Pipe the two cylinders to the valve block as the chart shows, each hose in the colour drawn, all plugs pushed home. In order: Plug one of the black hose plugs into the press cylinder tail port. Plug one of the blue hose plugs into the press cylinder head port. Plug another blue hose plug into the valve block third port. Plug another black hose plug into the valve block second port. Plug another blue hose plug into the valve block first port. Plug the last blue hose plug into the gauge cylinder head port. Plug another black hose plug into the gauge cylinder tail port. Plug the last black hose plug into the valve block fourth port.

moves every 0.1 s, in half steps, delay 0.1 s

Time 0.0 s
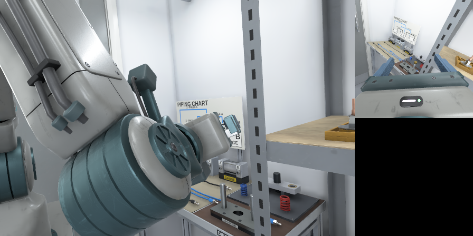C505 R512516345529507595589461475110e447442311

hold
B500500503
B500500511
B500500524
R500500502 B500500538
B500500550
B500500560
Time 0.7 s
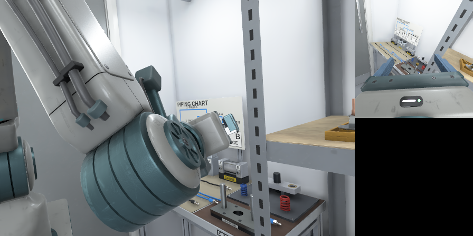C505 R511516353523507597590461482110e449442315

B500500568
R500500502 B500500574
B500500580
B500500584
R498500500 B500500586
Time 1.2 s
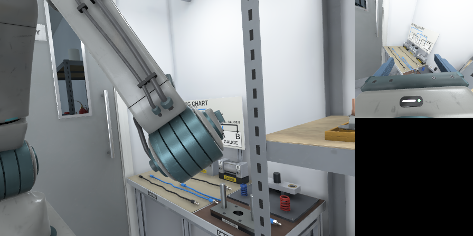C505 R504517382495507600592461507110e454442328

B500500585
B500500584
B500500580
B500500574
B500500565
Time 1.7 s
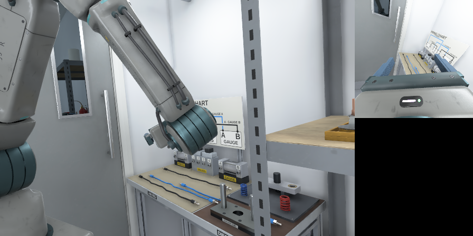C505 R490517406470507595587461531110e456442343

B500500556
B500500545
R502500500 B500500534
B500500522
R502500498 B501500510
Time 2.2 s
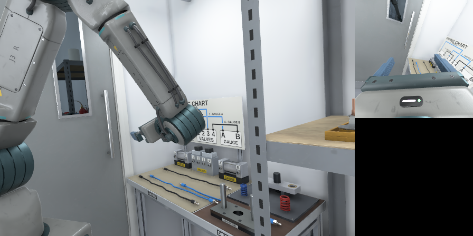C505 R477517420454507588580461545110e455442350

B508500501
B522500498
B538500499
B551500500
B559500500
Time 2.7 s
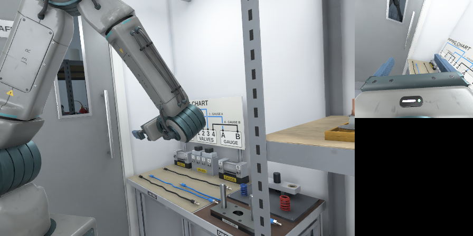C505 R480516430454507588580461545110e459442363

B562500500
B560500500
B552500500
B539500500
R500498496 B523500500
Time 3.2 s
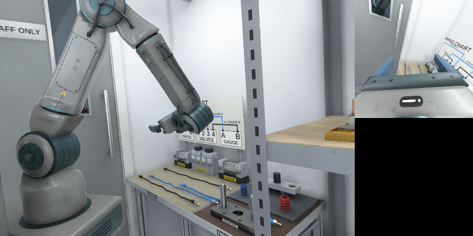C505 R489517459453507588580461546110e466442389

hold
hold
hold
hold
hold
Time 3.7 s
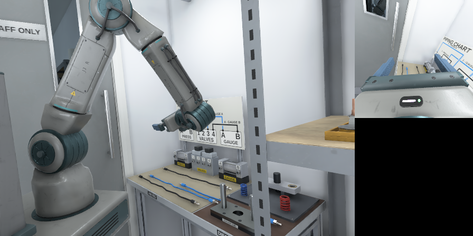C505 R489516461453507588580461545110e467442391

R498506504492486497500
R495514509483470494500
R492524517475452488500
R488528519468438481500
R486532521468430475500
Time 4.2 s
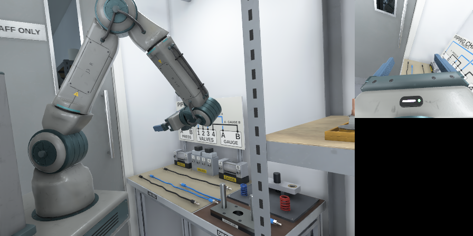C505 R488520463431524568560465572110e472444396

R486532521471426471500
R486534521477426470500
R488532521483424469500
R488532523487424471500
R490530525489422471500
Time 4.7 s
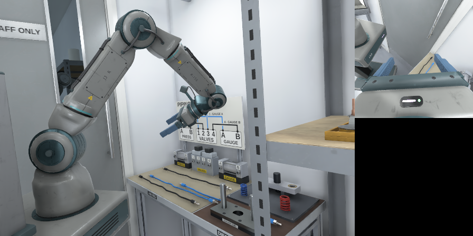C505 R485528468415551515501473596110e478451414

R492530525491422473500
R495530529496420474500
R495532531498420476500
R497532532500420478494e488526569
R497532536500420480500e484524566
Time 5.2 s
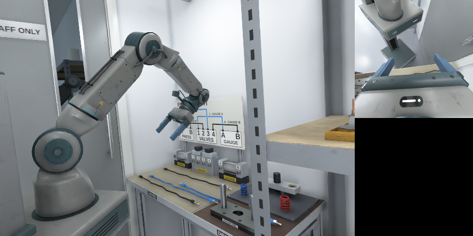C505 R483536475439568460435485574106e477458433

R500532538500418482491
R502532540502418484500
R502532544503418486490
R504528544503418490500
R504530548501416492488
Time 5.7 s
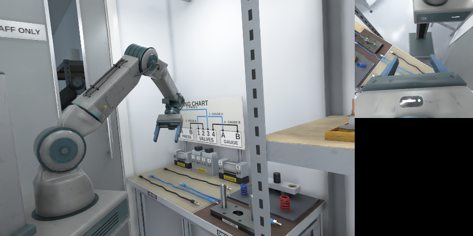C505 R484543485489574434401496513085e471463448

R505528552501416494500e473508533
R505528554502416496487
R507526558502416496500
R508526560500416498489
R508526564498416498500
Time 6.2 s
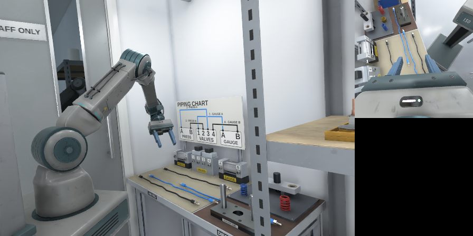C505 R485551500542574448422501437049e464464455

R508526564498416498490e488498505
R504526566498416500500e496498500
R504526568496416500493
R503526570496416502500
R501528570496418502500
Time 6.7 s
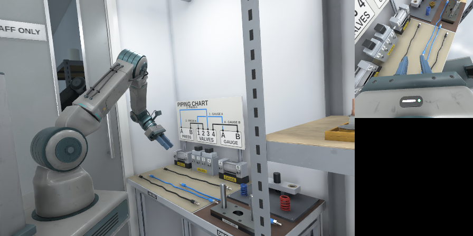C505 R486558518567573487484498401032e462463455

R498530568494418503500e517498486
R496534569494416503500e525502486
R494536567496416502500e529504483
R492536563496416502500e532506481
R491538559496416502500e538512478
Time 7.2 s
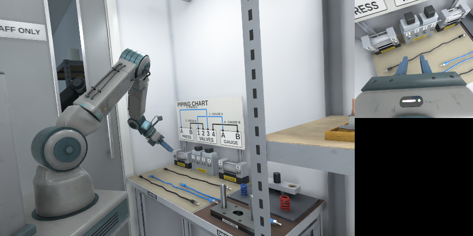C505 R485566535559574531553493416032e467464452

R491538555496416504500e544518478
R491540549498416504500e550524477
R486540545500416504500e554532479
R484542542505418506500e559542482
R482540540507418505500e563552482
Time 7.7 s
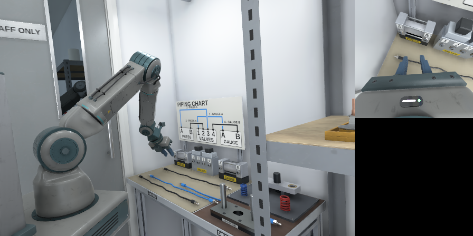C505 R480575548522575562596494473032e479471448

R479540536511418507500e567568486
R477540532515418511500
R480540526517426512500
R486536519519438510500
R489526515517454510500e532570503
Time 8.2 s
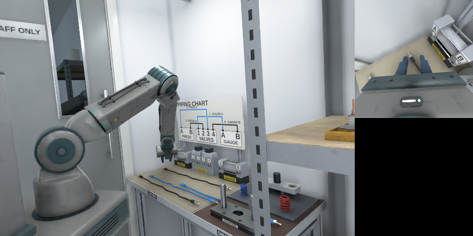C505 R475585556473567569593499537032e492489447

R493518509513468509500e515548509
R496508504507484505500e505524508
R500504500502494502500
hold
R500500500
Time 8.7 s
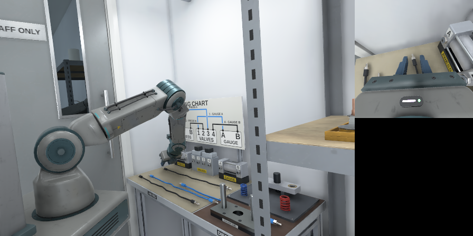C505 R474587557460562568586500550032e494495448

hold
R498510504
R495530509500496500500
R493538511500494500500e492528525
R497526508e492516519
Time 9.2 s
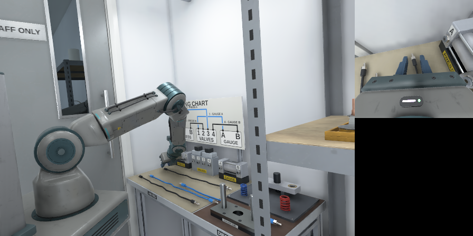C505 R473592558459562567585500552032e494499451

R500512502e495504509
R502506500
R500508500
R500508500
R500506498
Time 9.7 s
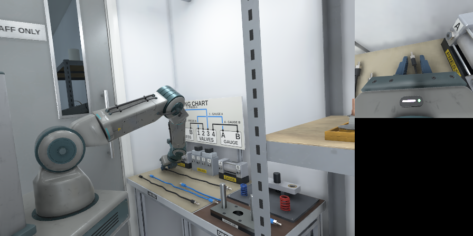C505 R473594558459562567585500552032e493501452

hold
hold
hold
R500502500500500500492
hold
R502502500
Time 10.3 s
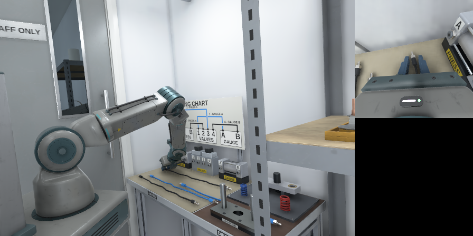C505 R473594558459561567585500552024e494501452

hold
R500502500500500498476
hold
hold
hold
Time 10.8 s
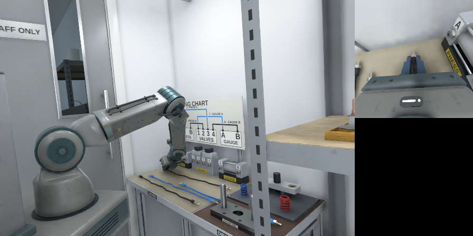C505 R473594558459561568585499552013e494501452

hold
R500502500498500500500
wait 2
R504476500500504500500
R508452497500510500500
R516440495500532502500
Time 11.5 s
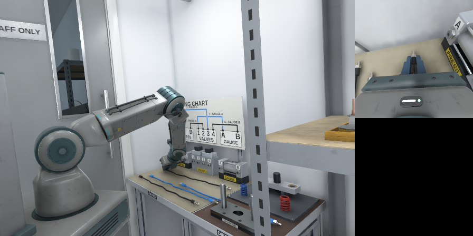C505 R474592558460562568586500551013e493497451

R519454490500554504500
R525472486499566506500
R526482481499568506500e578606410
R528488481501570506500
R531488483502570504500
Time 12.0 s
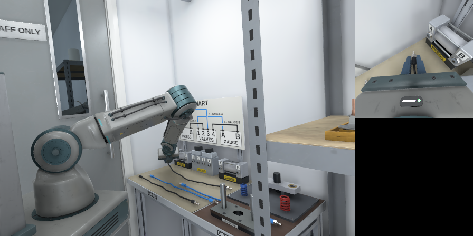C505 R480583554498562579600505499013e507511432

R530492481504570504500
R528494479504570504500e496556518
R526498479504572504500e485544538
R526498481502570502500e479530550
R525502484502566502500e473522557
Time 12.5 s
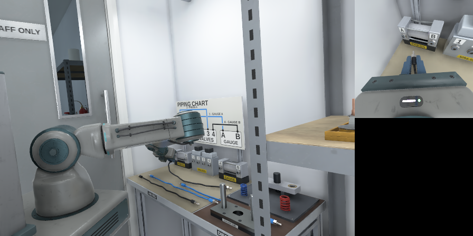C505 R487581549541560569582510443013e507525435

R527502489502558500500e473518553
R532508501502540500500e479514538
R531510509502520500500e488508521
R523508508e495506509
Re500502500
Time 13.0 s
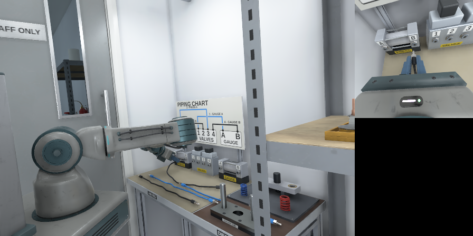C505 R494582549559560555561512422013e503528443

R500500502
hold
hold
hold
hold
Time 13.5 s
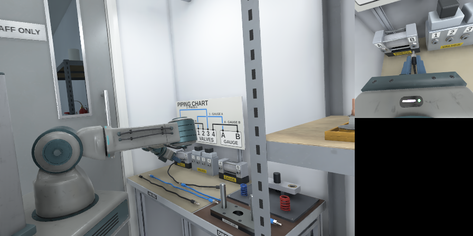C505 R494582549559560555561512422013e503528443

hold
R511500505
R519500512500498498500
R519500512
R513500511
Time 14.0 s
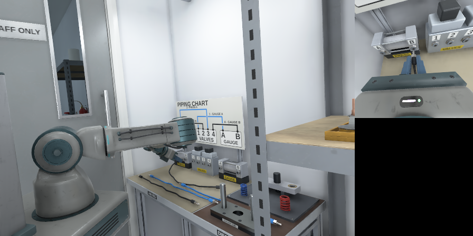C505 R497583551559559555562511423013e503527443

R511498509
R511498509
R509500509e498508502
R505500506502500500500
R505500506
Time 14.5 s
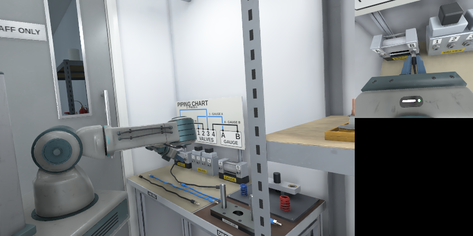C505 R499582552559560555562511422013e503528443

hold
hold
hold
hold
R509500505
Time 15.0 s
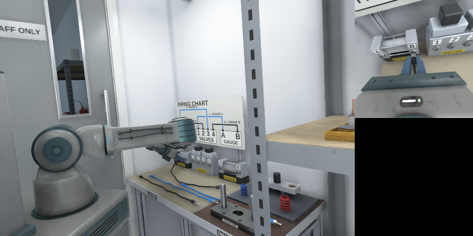C505 R499582553559559555562511422013e503528443

R517500510
R525500514502500498500
R530502515504500496500
R528502516
R523500510
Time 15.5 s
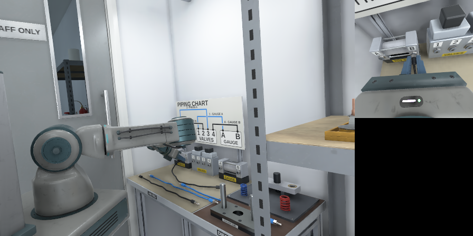C505 R500582554558559556563511423013e503528443

hold
R523500510504502496500
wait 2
R515500507502502498500
R508500503
R504500502502502500500e500510500
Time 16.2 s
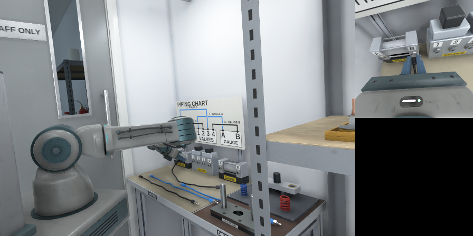C505 R500582554558559556563511423013e503527443

R500500500
R500500500
hold
R500500500
hold
R500500500500500500500
hold
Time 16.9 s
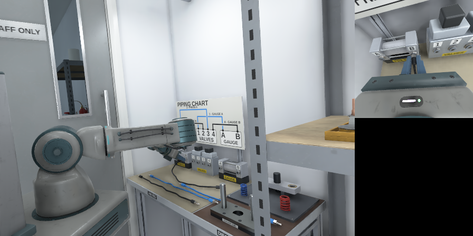C505 R500582554558559556562512423013e503528443

hold
R498500500500500500511
hold
hold
R502500498
R495488494
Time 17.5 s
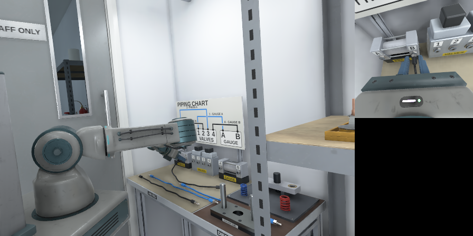C505 R500582554558559556562512423024e503528443

R483466488500496500500
R464454479498480498500
R449458471496456498500e529466443
R441472465494438499503e535466422
R436484464494430497500e533468419
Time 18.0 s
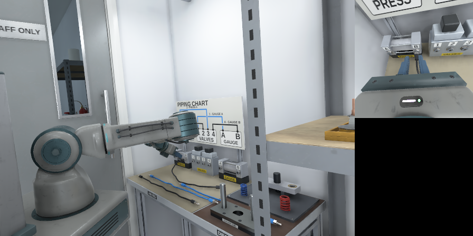C505 R492575549547560565576510436025e508520433

R434494464494428497500e525468425
R434500464496428496500
R436508464496428496504
R434514462495428494500
R432518462495428494500
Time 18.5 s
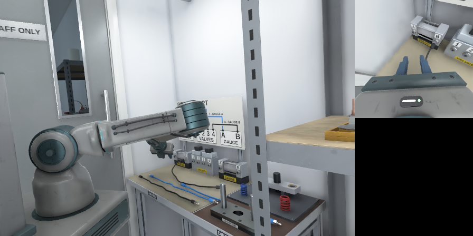C505 R474574539500562578600503497031e511509419

R434526462497428494500
R437536466498432496500
R443546471500438496500
R458550480500454496500
R473552490500476498500
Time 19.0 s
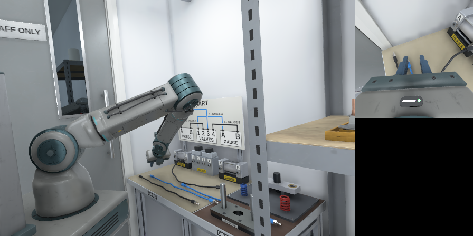C505 R460583531465564569589499546031e504492426

R486540499
R494522501
hold
hold
R497512506498502500500
